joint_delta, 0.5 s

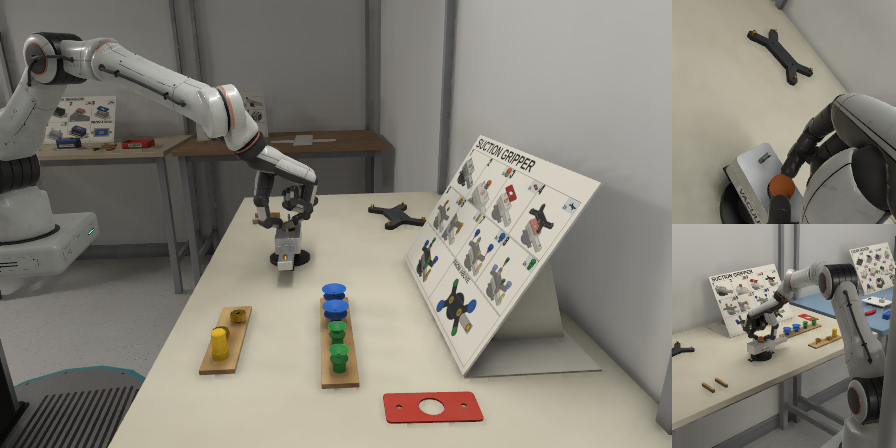R joints 32 41 69 21 64 -92, 733 -282 925, 0 0 -100, 91 41 0, 10, tips 24 43 155, 25 87 157, 9 63 90, -14 59 80, -31 59 73. Torso joints 455. Base. Camera 696 -1262 1253, 13 94 -31, 99 -15 -2

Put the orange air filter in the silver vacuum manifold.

R505457509475536509490t501508498i501494497m500501498r499502499l501500500
